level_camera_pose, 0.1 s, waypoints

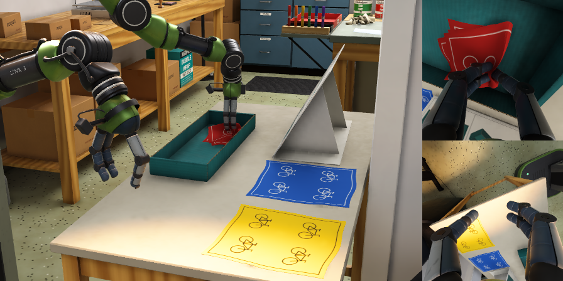R -171 423 1004, 0 100 0, -79 0 61, 50, tips 0 -34 146, 12 33 147, -12 33 147. L 56 590 1804, -5 97 -23, 17 24 96, 0, tips 0 5 146, 12 -8 147, -12 -10 146. Base. Camera 621, 0 34 94, 100 1 0
R457606501500600500421500561050t500500500i500500500m500500500 L514648701495597477517524596000t500500500i500500500m500500500 B500500500

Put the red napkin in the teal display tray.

R457606501499600500420499560051t500499500 L514648702494597478528523593000t500492496i500506498m500505498
